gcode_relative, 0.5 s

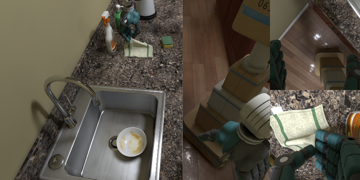R 433 -635 970, -1 -2 -100, 59 -81 1, 0, tips 0 -11 178, 43 12 183, 14 12 183, -14 12 183, -43 12 183. L 652 242 1037, 0 0 -100, 0 -100 0, 156, tips 0 97 180, 43 -93 183, 14 -93 183, -14 -93 183, -43 -93 183. Camera 974 258 1650, -32 -56 -77, -81 58 -8

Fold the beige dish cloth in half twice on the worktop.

T1 G91 G1 X19.4 Y19.2 Z-5.6 A-1.6 B2.1 C-2.7 S0.0
